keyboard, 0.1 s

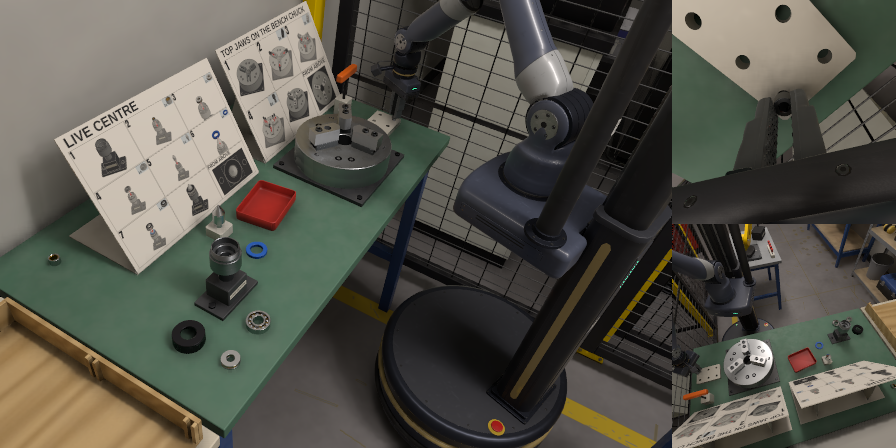R 267 822 1407, 0 100 0, -51 0 86, 14. Base. Camera 863, 7 67 74, 99 -11 0

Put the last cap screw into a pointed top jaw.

> r11 x4
